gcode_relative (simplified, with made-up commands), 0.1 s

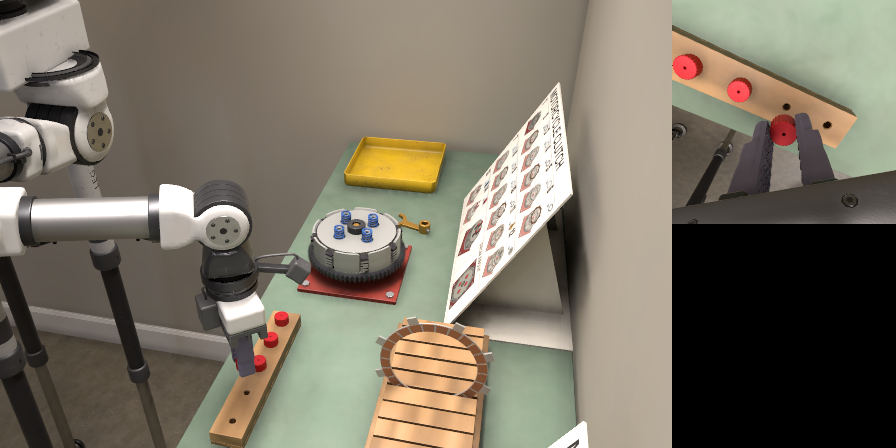R 598 -229 81, 0 0 -100, 62 -78 0, 20. Base. Camera 895 -813 685, -23 82 -53, 97 25 -3

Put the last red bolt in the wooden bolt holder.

G91 G1 X0.0 Y0.0 Z0.0 A0.0 B0.0 C0.0 S0.1
